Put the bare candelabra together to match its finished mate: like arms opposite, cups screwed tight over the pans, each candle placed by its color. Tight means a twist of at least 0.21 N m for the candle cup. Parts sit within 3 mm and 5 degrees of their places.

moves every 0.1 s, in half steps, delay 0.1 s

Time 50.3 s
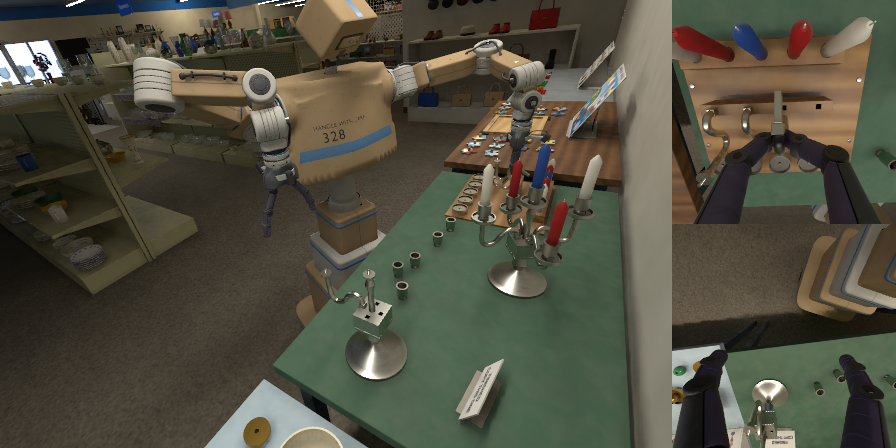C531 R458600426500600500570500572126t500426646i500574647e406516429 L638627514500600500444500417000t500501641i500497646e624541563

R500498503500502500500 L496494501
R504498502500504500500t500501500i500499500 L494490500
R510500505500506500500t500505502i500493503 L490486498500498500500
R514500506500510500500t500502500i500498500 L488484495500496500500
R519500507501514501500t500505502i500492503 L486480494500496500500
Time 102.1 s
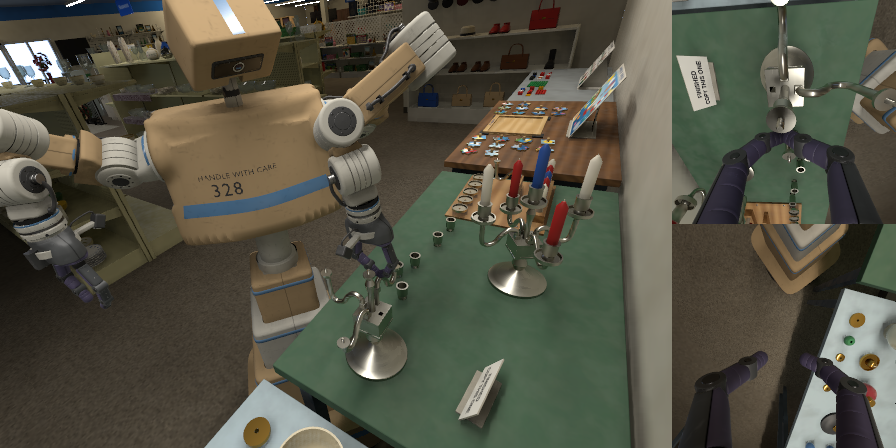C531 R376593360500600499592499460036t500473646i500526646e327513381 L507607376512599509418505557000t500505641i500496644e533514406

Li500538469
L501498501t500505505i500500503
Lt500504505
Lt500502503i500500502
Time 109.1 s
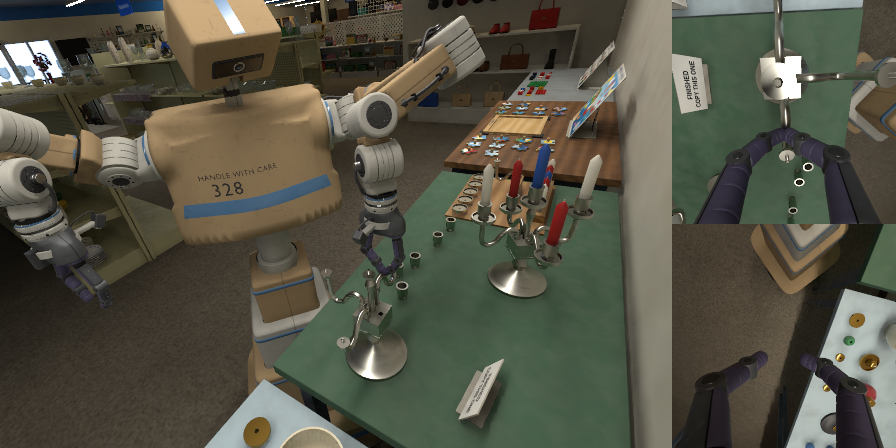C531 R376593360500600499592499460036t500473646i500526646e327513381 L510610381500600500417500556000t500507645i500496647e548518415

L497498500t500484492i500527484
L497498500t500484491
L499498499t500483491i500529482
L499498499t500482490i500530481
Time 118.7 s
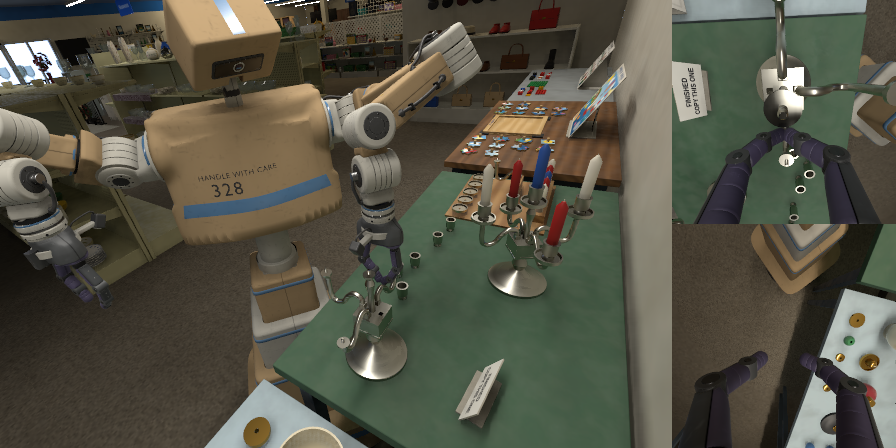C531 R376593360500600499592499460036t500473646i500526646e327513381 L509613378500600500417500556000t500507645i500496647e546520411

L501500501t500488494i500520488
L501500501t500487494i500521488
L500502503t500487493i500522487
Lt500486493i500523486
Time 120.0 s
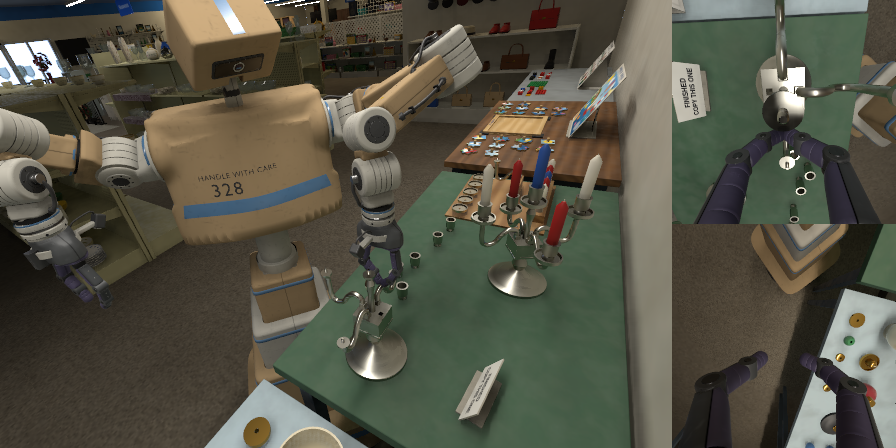C531 R376593360500600499592499460036t500473646i500526646e327513381 L509614378500600500417500557000t500507646i500495648e546520411

hold
L501502501
hold
L500500503
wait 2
L500502503
hold
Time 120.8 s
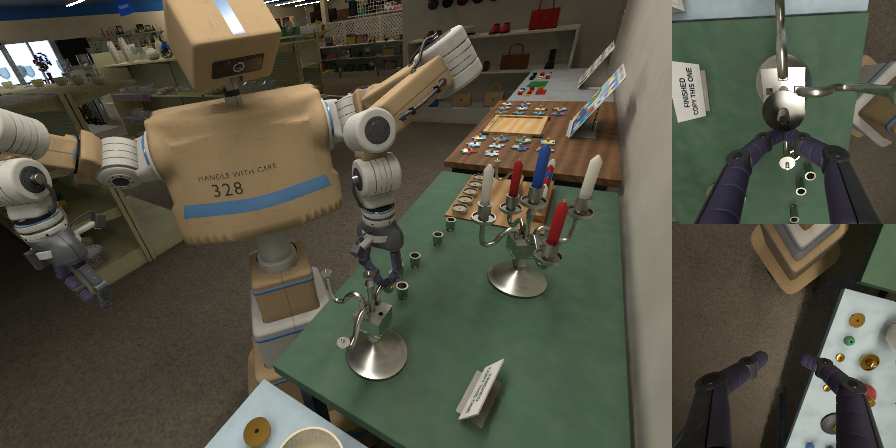C531 R376593360500600499592499460036t500473646i500526646e327513381 L509614378500600500417500556000t500507646i500495648e546521411

L500500503
hold
hold
L500502503
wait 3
L500494503500498500500
L501488504
L503476506500496500500t500497498i500507496
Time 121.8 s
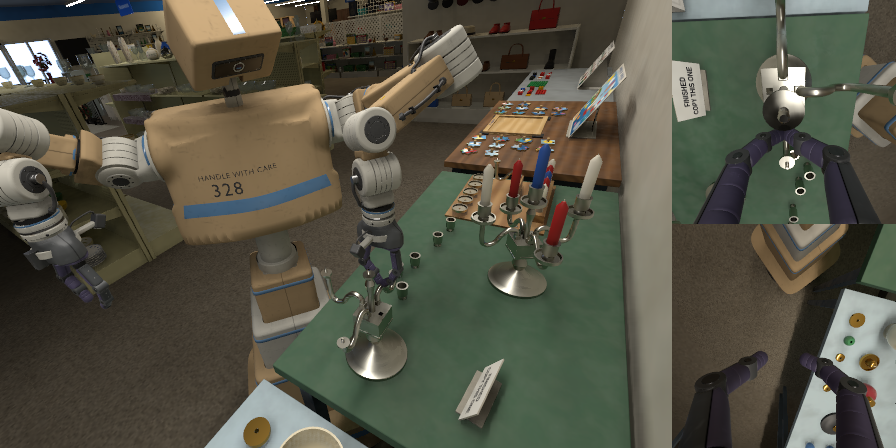C531 R376593360500600500592499460036t500473646i500526646e327513381 L509614378500600500417500556000t500507646i500495648e546521411

L502464509500492500500t500501499i500500498
L499454511500486500500t500506500i500493499
L499452514501480499500t500504500
L498458518501474499500t500507501i500491500
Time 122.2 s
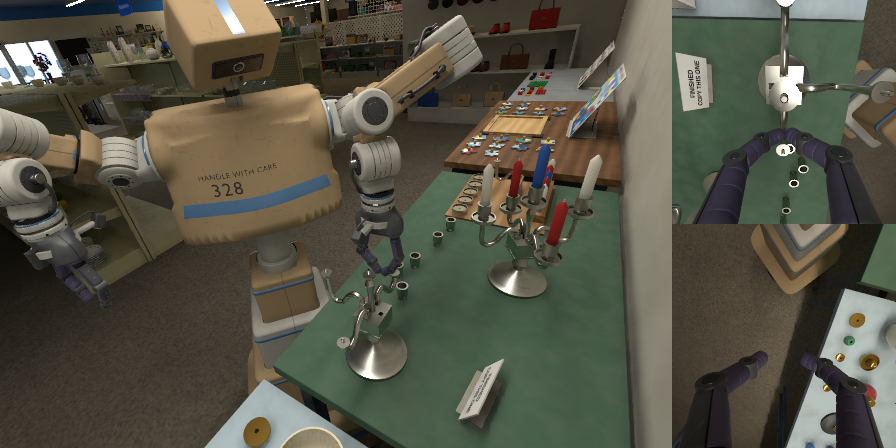C531 R376593360500600499592499460036t500473646i500526646e327513381 L509607379500600500413500550001t500510646i500492646e547517414

L496466522501470499500
L496472525500466500500t500505500i500494500
L494478524500466500500t500505500i500494500
L494482524500466500500
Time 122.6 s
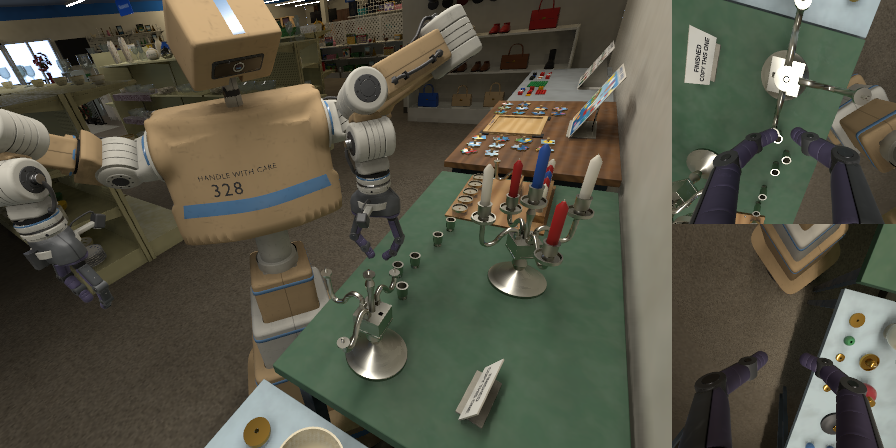C531 R376593360500600500592499460036t500473646i500526646e327513381 L508600384500600500404500529015t500516646i500485646e547513417

L494482524500468500500t500505500i500495500
L494484524500468500500
L493484522500468500500t500503500i500496500
L496486520501472499500
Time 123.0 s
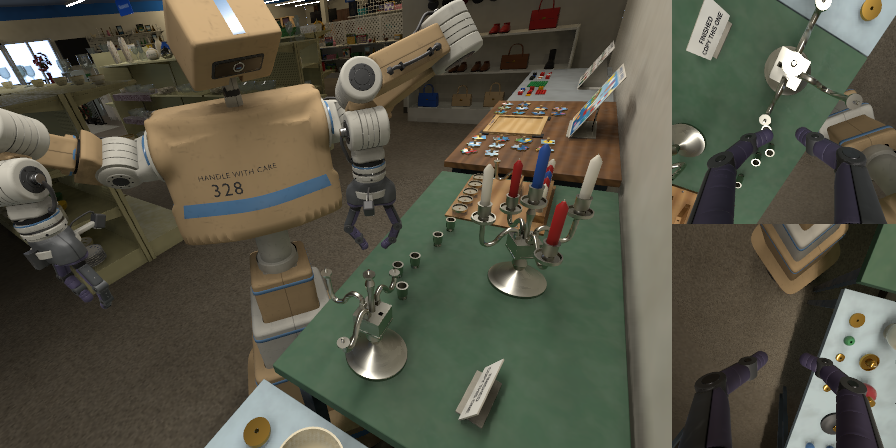C531 R376593360500600500592499460036t500473646i500526646e327513381 L507597388501600500400501506026t500522646i500479646e548512420

L496488517500476500500t500502500
L498492513500484500500t500501500
L498496510501492501500
hold
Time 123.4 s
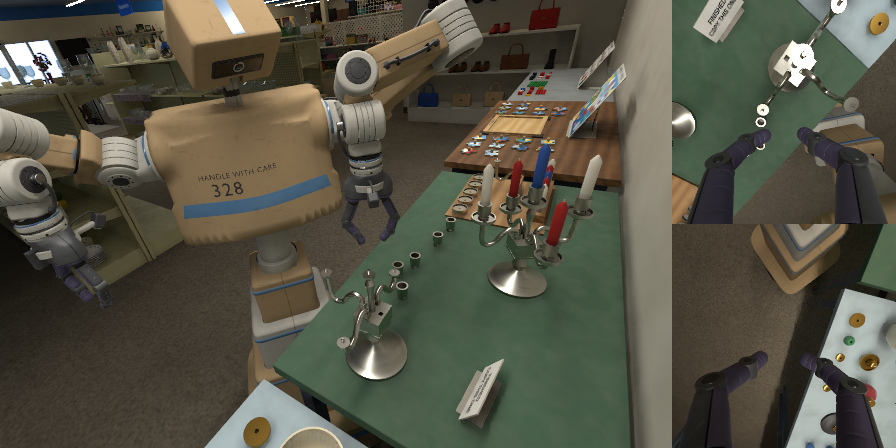C531 R376593360500600499592499460036t500473646i500526646e327513381 L506595391501600500400501491030t500524646i500477646e549511421

L500498503500498500500
hold
hold
hold
L500498503 B498503502
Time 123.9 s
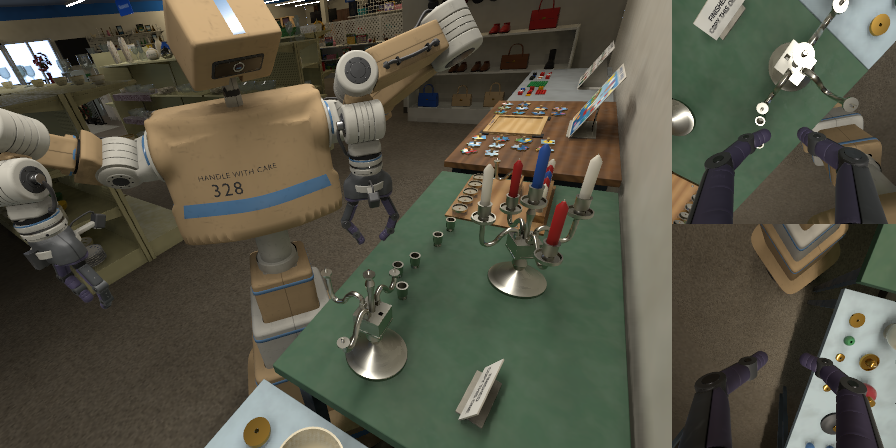C531 R376593360500600499592499460036t500473646i500526646e327513381 L506595391501600500401501489030t500524646i500477646e549511421

Le496494501 B495509505
B490516508
B486523511
B483528514
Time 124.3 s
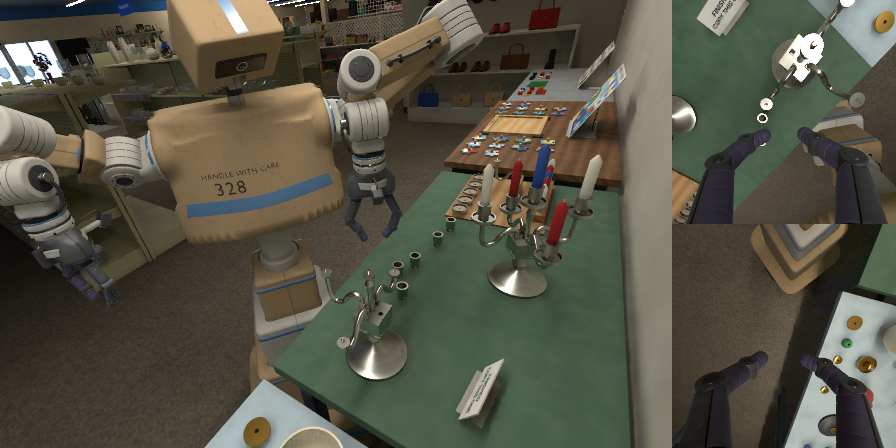C531 R379593362501600500592499461036t500473646i500526646e331513382 L509595394501600501401501488030t500524646i500477646e552510426

B479534518
B476539521
B473544523
B470549525
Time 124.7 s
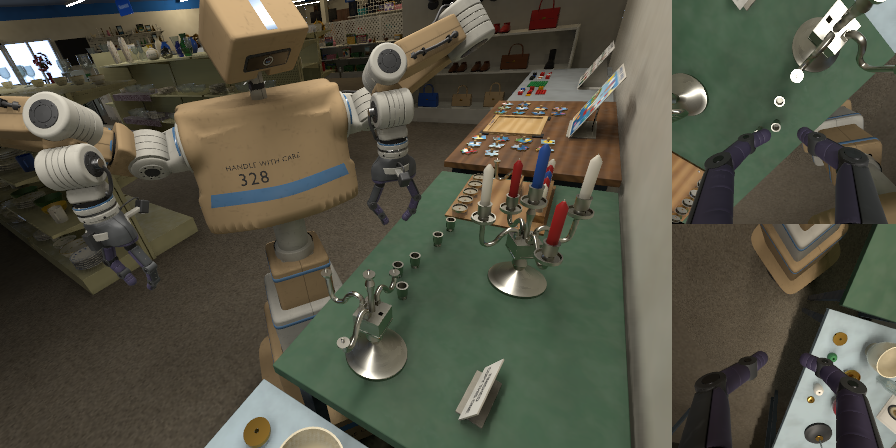C531 R395593371501600500594499466036t500473646i500526646e345513389 L523595410501600501401501483030t500524646i500477646e564510443

B467553527
B466554528
B464556529
B464556529
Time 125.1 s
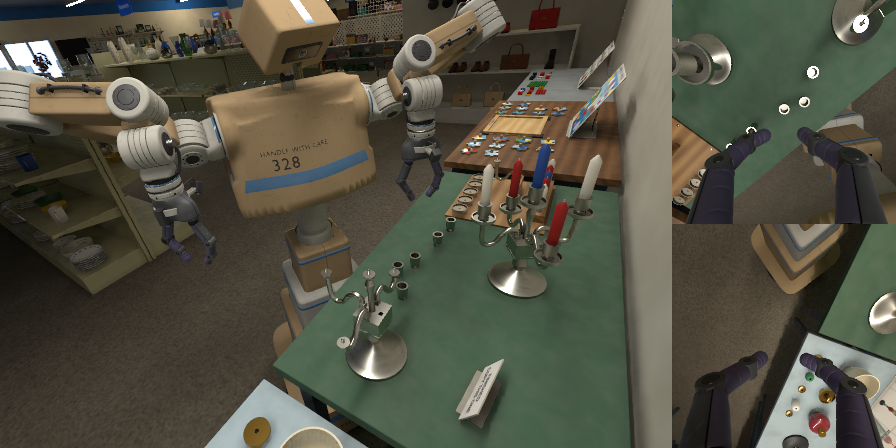C531 R418593387500600500596500473036t500473646i500526646e366513401 L543595435500600500403501476030t500524646i500477646e581510472

B464558530
B465556529
B465555528
B467553528
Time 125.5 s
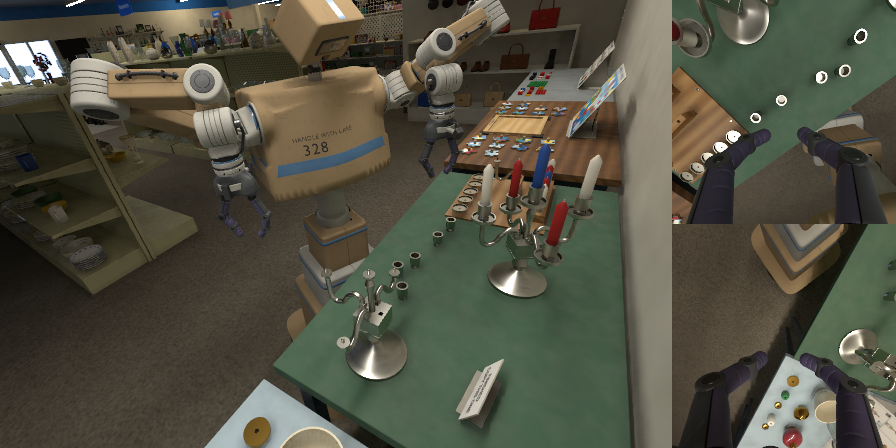C531 R442593406500600500598500481036t500473646i500526646e389513416 L562595465500600500405500468030t500524646i500477646e596510504

B469550526
B471546524
B474541521
B478536519
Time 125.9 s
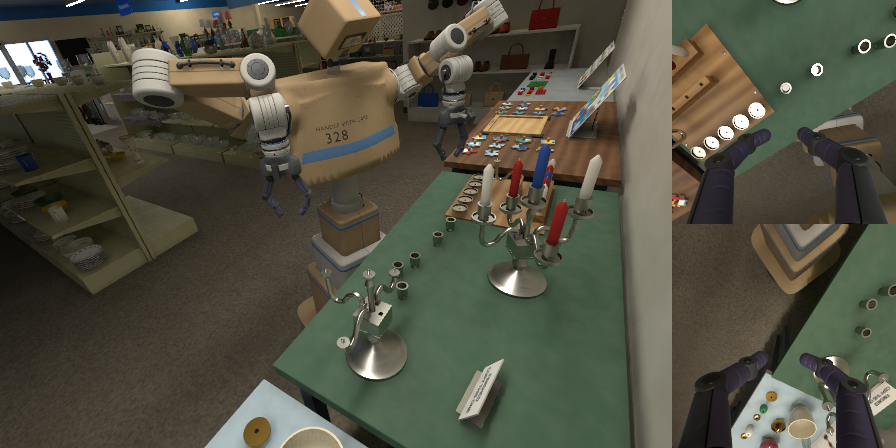C531 R462593426500600499599500489036t500473646i500526646e408513431 L577595493500600500408500461030t500524646i500477646e608510535

B481531516
B485525512
B488519509
B493511506
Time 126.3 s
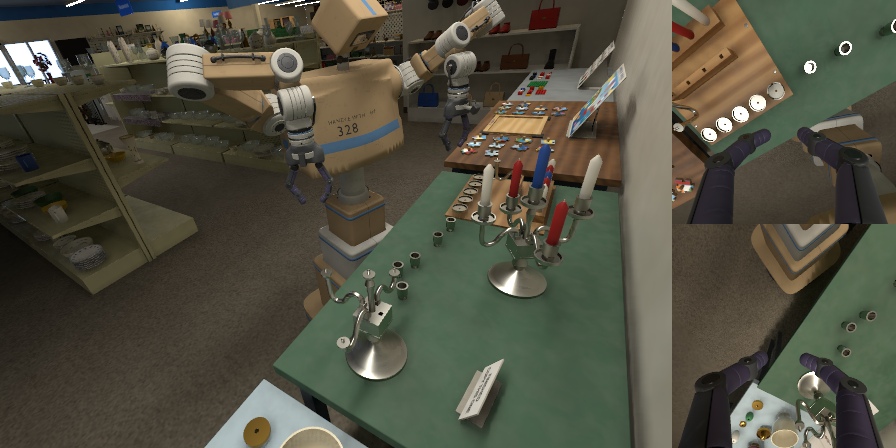C531 R473593438500600500600500493036t500473646i500526646e420513441 L585595511500600500410500457030t500524646i500477646e615510554

B497505503
hold
hold
hold
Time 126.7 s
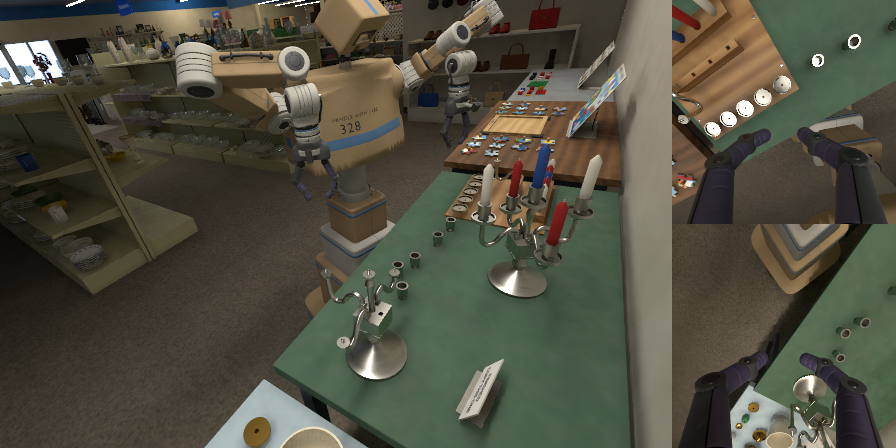C531 R476593441500600500600500494036t500473646i500526646e423513443 L587595515500600501410501456030t500524646i500477646e616510559

hold
L508500509499498499500
L518504514499496499500e505496517
L537508523496490498500e509496535
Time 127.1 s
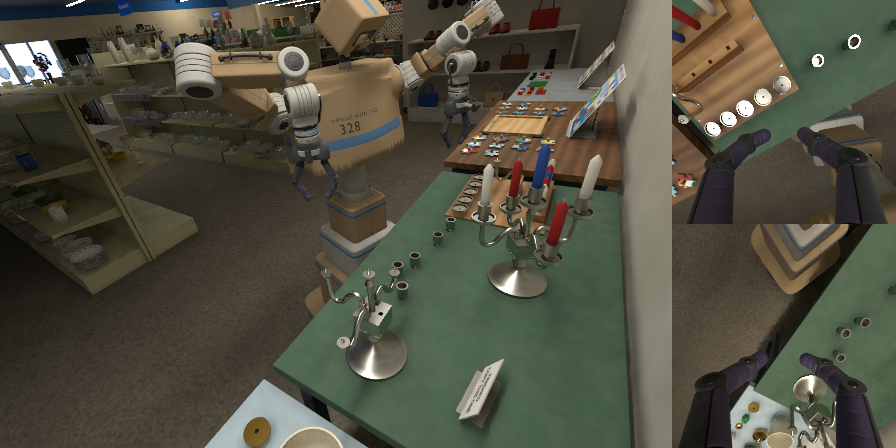C531 R476593441501600500600499494036t500473646i500526646e422513443 L587595515501600500411501455030t500524646i500477646e616510559

L552512531493486495500e521506548
L569518541491482492500e529520557
L578522545492480491500e533530564
L580522547492480491500e532536568
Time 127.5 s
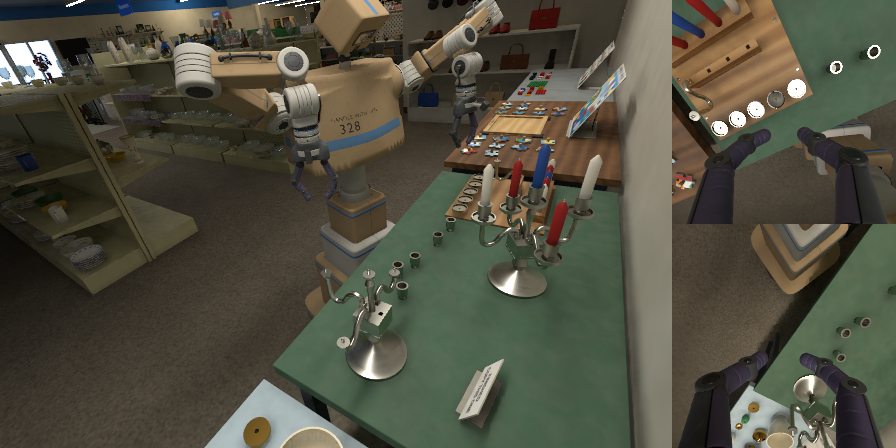C531 R476593441501600500600499494036t500473646i500526646e422513443 L598598521504600496415501447030t500524646i500477646e620511569

L581522548492480491500e529540571
L581522548492478491500e524542572
L582522547492478491500e519546572
L582522547491478490500e513548572
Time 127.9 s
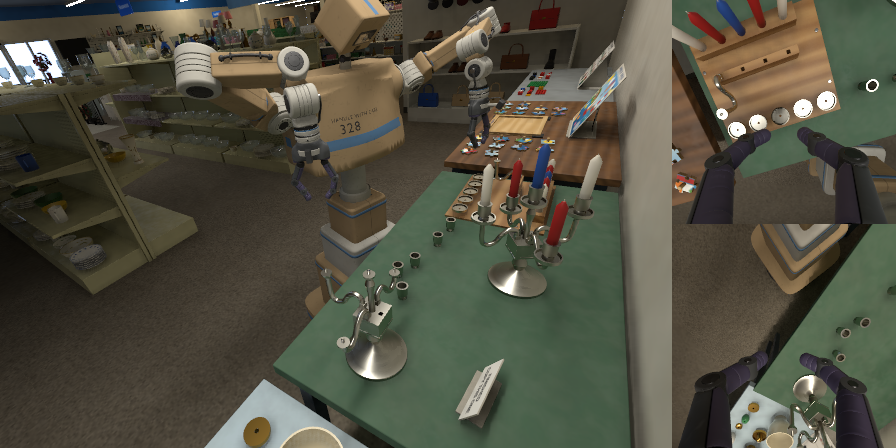C531 R476593441501600500600499494036t500473646i500526646e422513443 L615604530510599491424502435030t500524646i500477646e626520584

L582520547491478490500e509550570
L578520545491480490500e506550564
L578522545492480491500e502554560
L570526539493482490500e499552547
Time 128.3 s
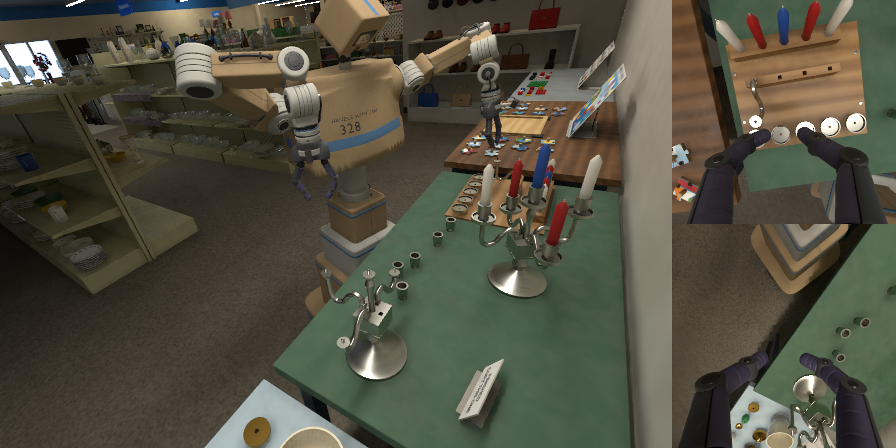C531 R476593441501600500600499494036t500473646i500526646e422513443 L632609540517598487435501424030t500524646i500477646e628531600

L559534530495484491500
L540546515497490494500
L524556503
L512562495
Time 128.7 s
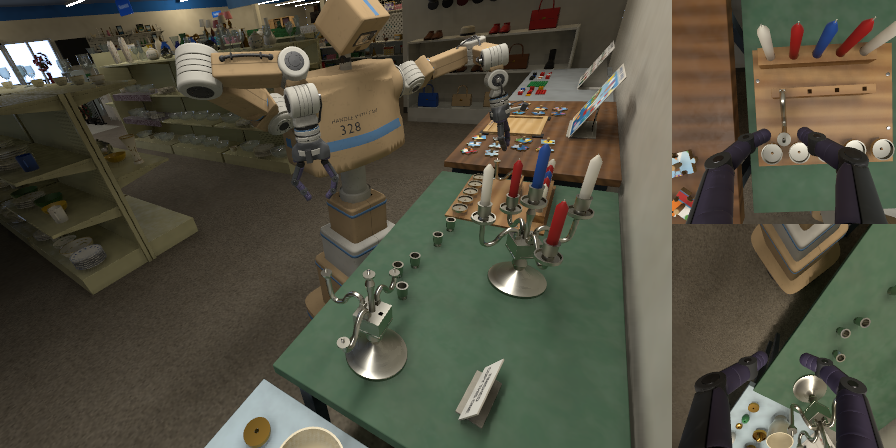C531 R476593441501600500600499494036t500473646i500526646e422513443 L645617546522596485443500418030t500524646i500477646e628540607

L509562495499500499500e508524488
L507556493e508528491
L506542495e506524492
L502526496
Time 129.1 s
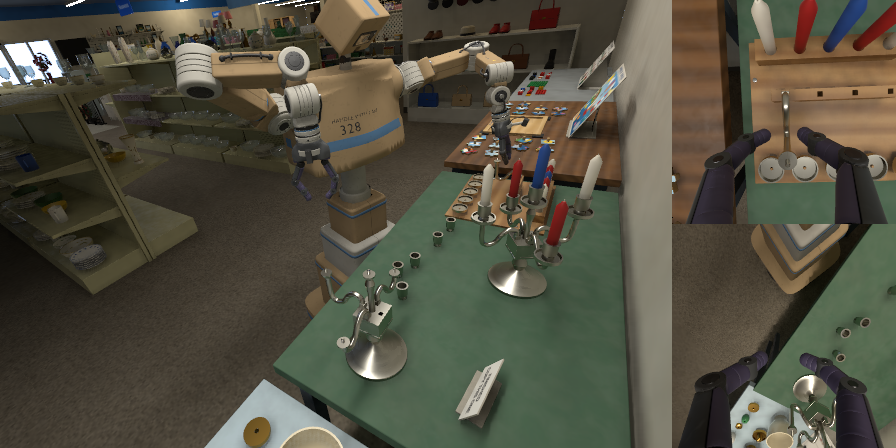C531 R476593441500600500600499494036t500473646i500526646e422513443 L647630545523596486444501417030t500524646i500477646e630545605

L501514499
L499504499
hold
hold
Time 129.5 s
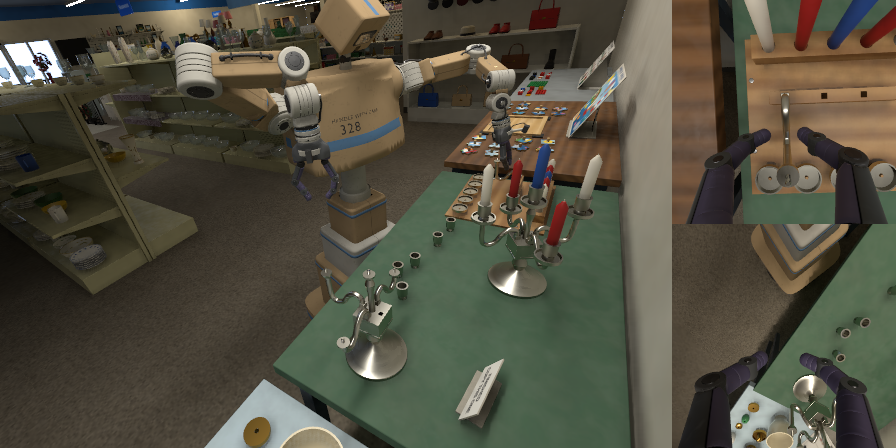C531 R476593441500600500600500494036t500473646i500526646e422513443 L648634544523596485444501417030t500524646i500477646e630547604

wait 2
L500500500
L501504499t500499500i500501500
L503510497t500495498i500507498
L503514497t500497500i500503500
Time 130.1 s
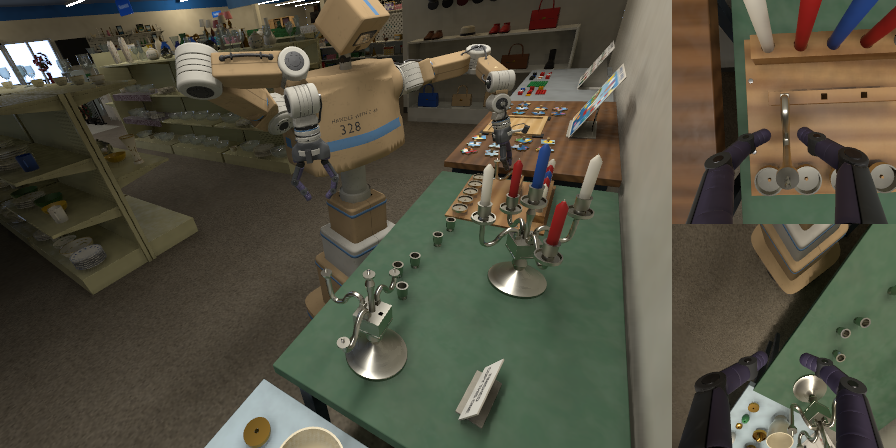C531 R476593441500600500600500494036t500473646i500526646e422513443 L648635544523596485444501417030t500523646i500477646e630547604

L503518497t500493498i500510497
L504518496t500499501i500501501
L503516495t500495499i500509498
L502512496t500502501i500497502
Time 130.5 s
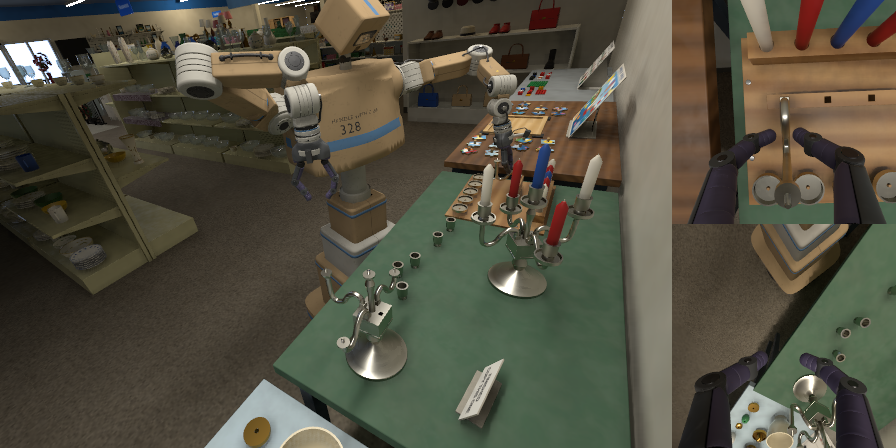C531 R476593441500600500600500494036t500473646i500526646e422513443 L650639543523596485444501417017t500518645i500484645e631548602

L500508497t500501501i500498501
L500504500
hold
hold
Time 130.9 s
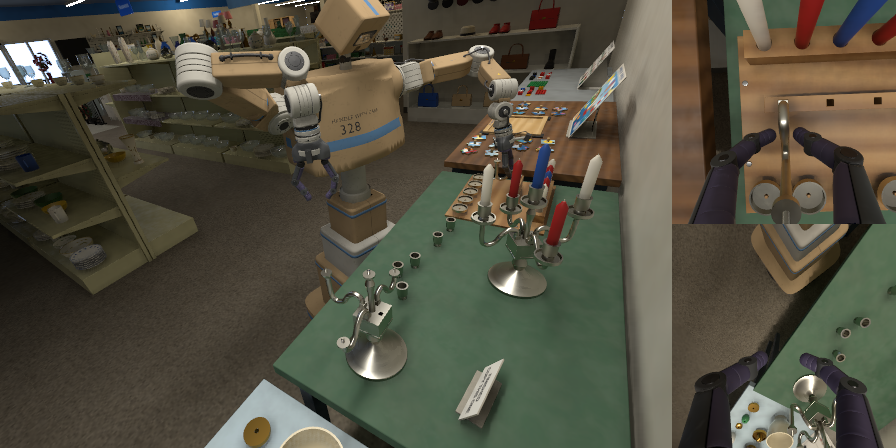C531 R476593441500600500600500494036t500473646i500526646e422513443 L650641542523596485444501417019t500519646i500483646e631548600

hold
L496496501t500497499i500503499
L494494503t500493497i500509497
Lt500497499i500504499
L499496501t500494498i500509497
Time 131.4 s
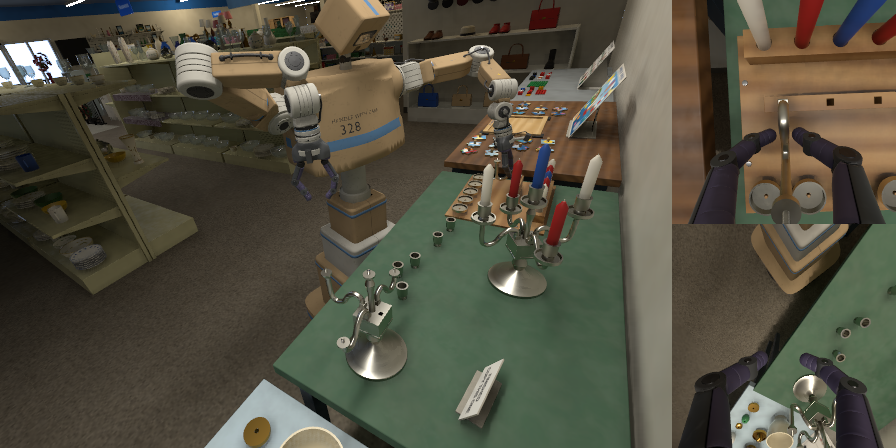C531 R476593441500600500600500494036t500473646i500526646e422513443 L650641542523596485444501417014t500516645i500485646e631548601

Lt500503502i500496502
Li500495502
Li500494503
Li500497501
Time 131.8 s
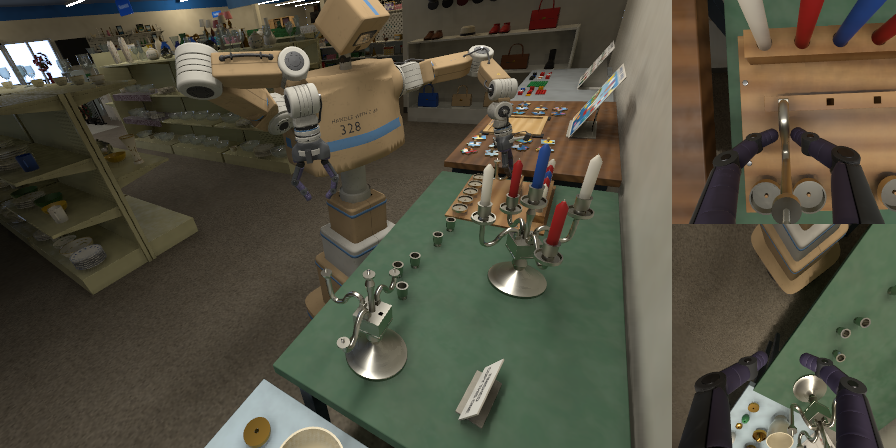C531 R476593441500600500600500494036t500473646i500526646e422513443 L650641542523596485444501417016t500517646i500484647e631548601

Li500499500
Li500501500
Li500501500
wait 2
Lt500494500i500506500
hold
Lt500494500i500506500
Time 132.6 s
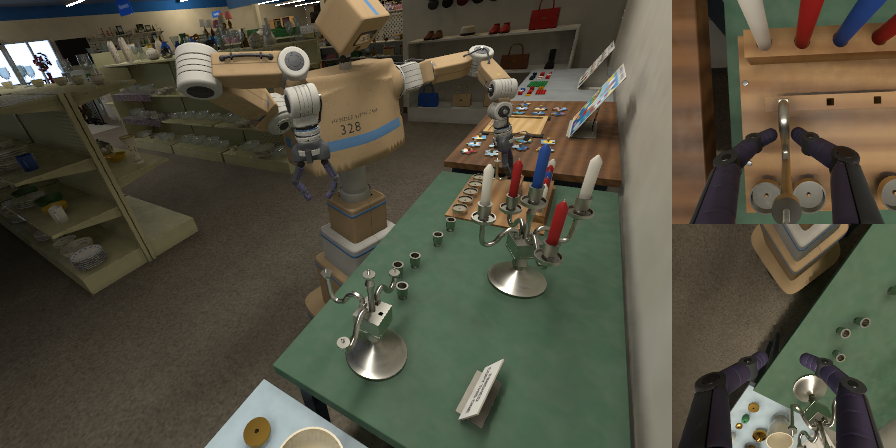C531 R476593441500600500600500494036t500473646i500526646e422513443 L650641542523596485444501417012t500515647i500486647e631548601

L499498501t500498499i500502499
Lt500495498i500507497
Lt500492496i500512494
Lt500491496i500513494
Li500512495
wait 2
Lt500486494i500519491
Lt500479490i500529484
Lt500478489i500531483
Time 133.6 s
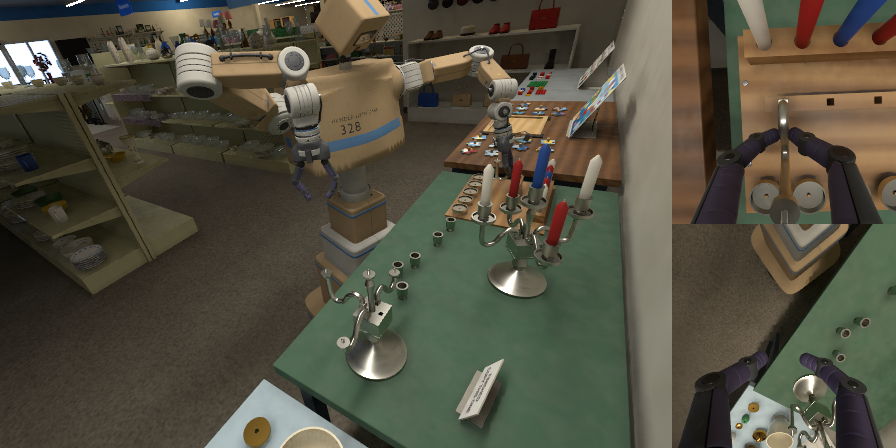C531 R476593441500600500600500494036t500473646i500526646e422513443 L650641542523596485444501417007t500512646i500489646e631548601

hold
L499494501i500531482
hold
L497492500
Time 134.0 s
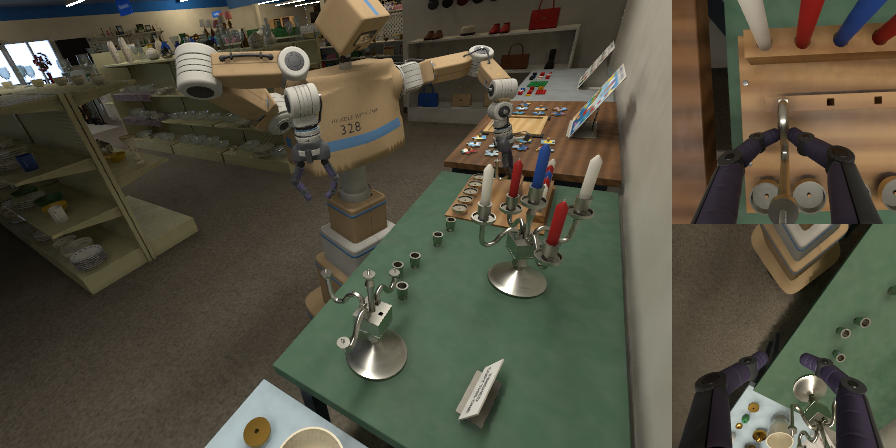C531 R476593441500600500600500494036t500473646i500526646e422513443 L650641542523596485444501417006t500511646i500489646e631548601

L497492500
L497490500
L499486501
L499484501
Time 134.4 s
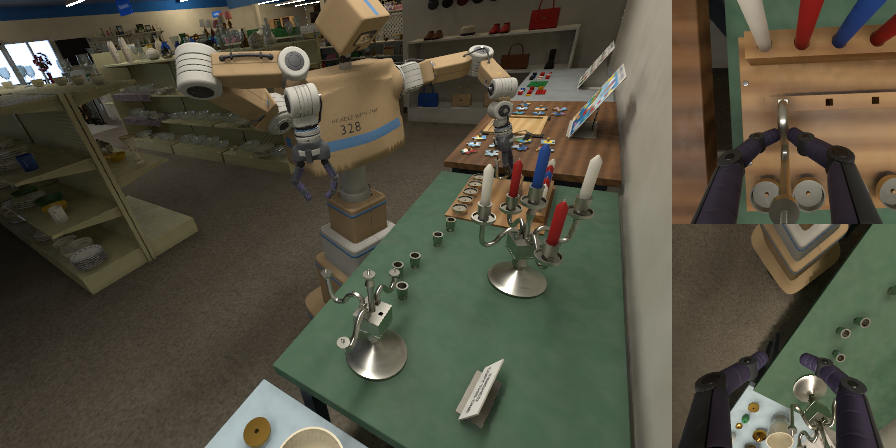C531 R476593441500600500600500494036t500473646i500526646e422513443 L650640542523596485444501417006t500511646i500489646e631548601

L497484500
L497484500
L499482501
L499484501
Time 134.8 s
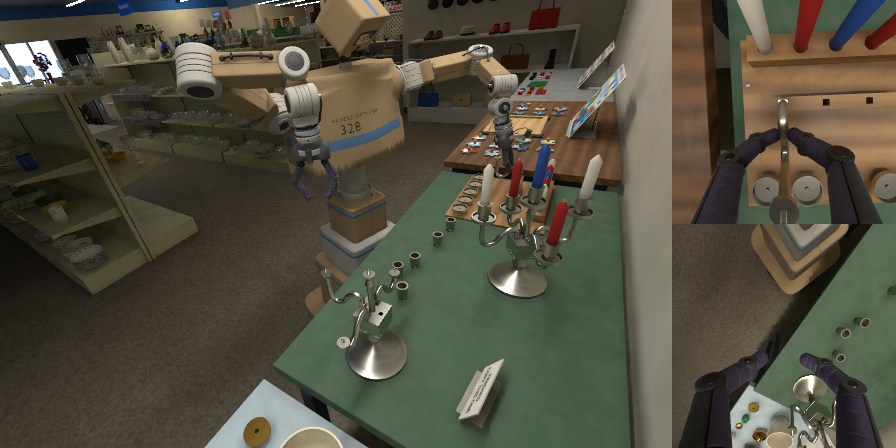C531 R476593441500600500600500494036t500473646i500526646e422513443 L650638542523596485444501417006t500511646i500489646e631547601

L499484501
L499486501
L497484500
L497484500
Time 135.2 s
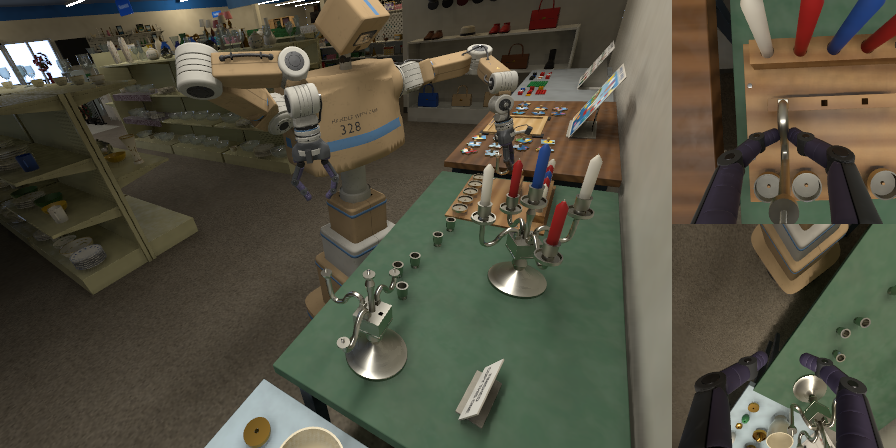C531 R476593441500600500600500494036t500473646i500526646e422513443 L650635542523596485444501417006t500511646i500489646e631547602

L499484501
L499484501
L497484500
L499484501
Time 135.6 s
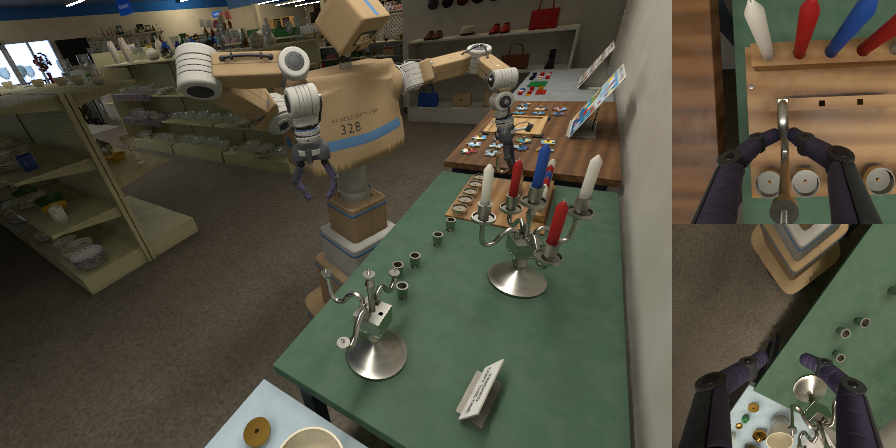C531 R476593441500600500600500494036t500473646i500526646e422513443 L650632542523596485444500417006t500511646i500489646e631546603

L499484501
L499484501
L497484500
L497484500
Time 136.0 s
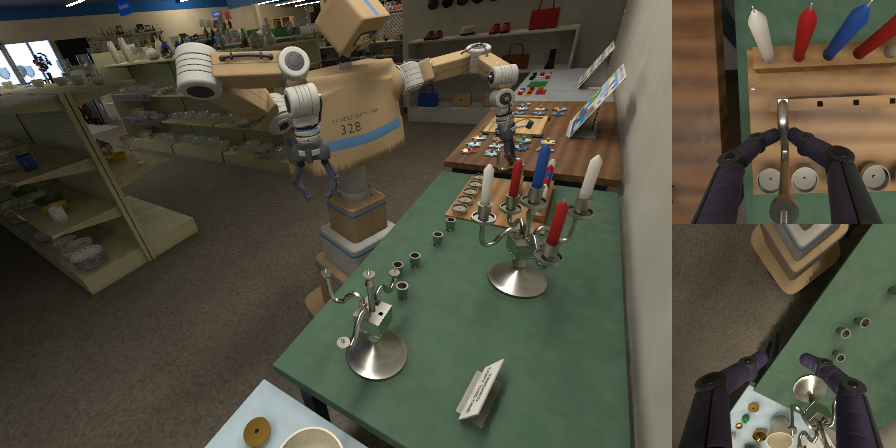C531 R476593441500600500600500494036t500473646i500526646e422513443 L650630542523596485444500417006t500511646i500489646e630546603

L497484500
L499486501
L499490501
hold
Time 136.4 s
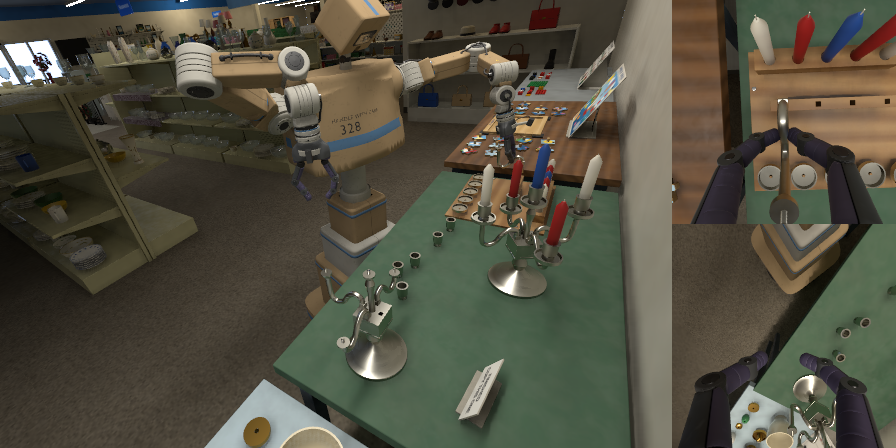C531 R476593441500600500600500494036t500473646i500526646e422513443 L650628542523596485444500417006t500511646i500489646e630545603

hold
L494488500500496500500
L490478501500490500500
L483462502500482500500
L479448503500476500500
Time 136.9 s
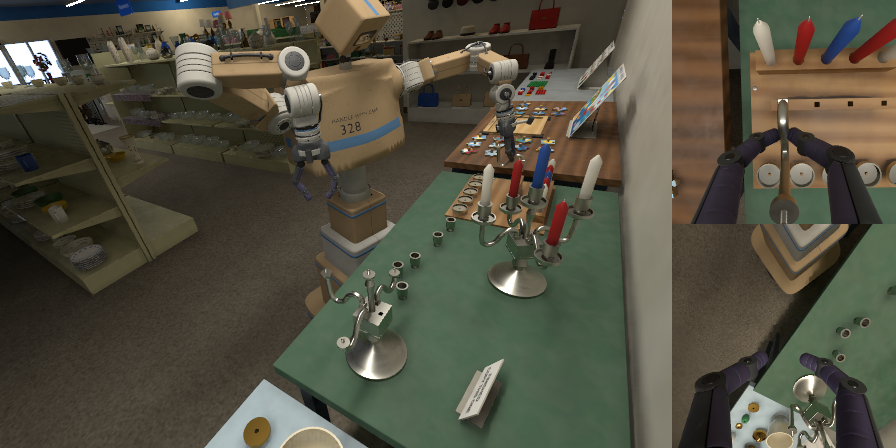C531 R476593441500600500600500494036t500473646i500526646e422513443 L650626542523596486446500416006t500511646i500489646e630544603

L473440503500470500500
L470438503500464500500e499450472
L470450500500460500500e496438463
L470464500503460500500e495440459
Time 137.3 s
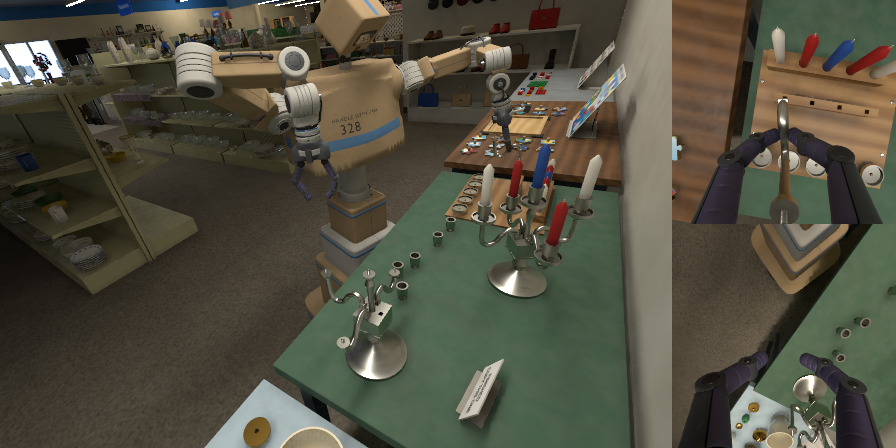C531 R476593441500600500600500494036t500473646i500526646e422513443 L645615543526596490465500406005t500511646i500489646e630539600

L467478500503460500500e495452456
L469480498500460500500e493454456
L470482497500462500500e491454457
L469482498500462500500e487452455
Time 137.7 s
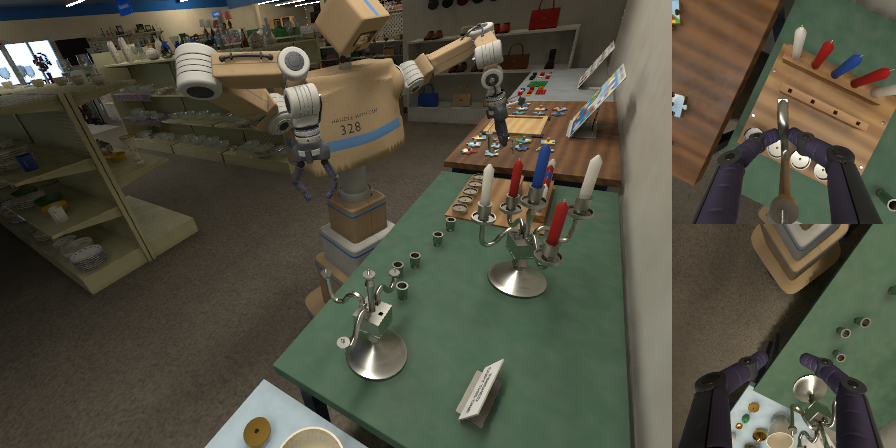C531 R476593441500600500600500494036t500473646i500526646e422513443 L639610542528596498493500400005t500511646i500489646e629528593

L469482498501462501500e484454455
L470482497501460501500e481456458
L470482497500460500500e484466461
L472484498500462500500e488476468
